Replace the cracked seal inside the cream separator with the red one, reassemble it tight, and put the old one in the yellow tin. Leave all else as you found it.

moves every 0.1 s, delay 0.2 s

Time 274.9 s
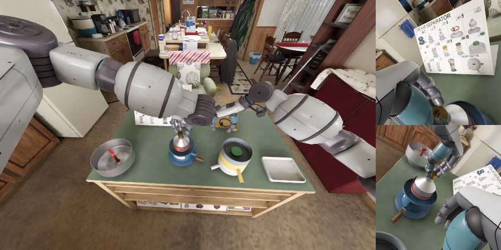C545 R547625367500600500404500526056t521520653i530596655m506596654e646593281 L496624359495600502563505422025t522465653i530421654m506418655e410525330 E500545

L501500499500520500500e483494492
L501500499500520500500e482495492
L501500499501520499500e482495491
L500501499501520499500e479497490
L500500499500520499500e480496489
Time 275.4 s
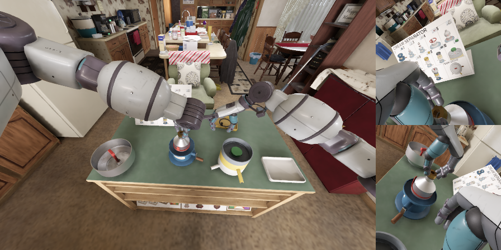C545 R547624367500600500404500526056t521520653i530596655m506596654e646593281 L496623358495600503532505406025t522465653i530421654m506418655e402522326 E500545

L500501499500520500500e480497489
L500501499500519500500e480499489
L500501499500519499500e479498488
L500502499500520499500e479499488
L500501499500520499500e480499488
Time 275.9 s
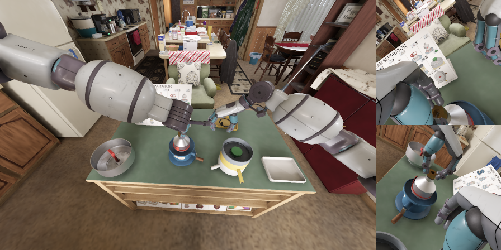C545 R547625367500600500404500526056t521520653i530596655m506596654e646593281 L496624358496600505499505400025t522465653i530421654m506418655e393520322 E500545

L500500500500520499500e481498487
L500501500500519499500e482498488
L499500500500519499500e484497488
L499501500500520499500e485497488
L499500500500520499500e486496488
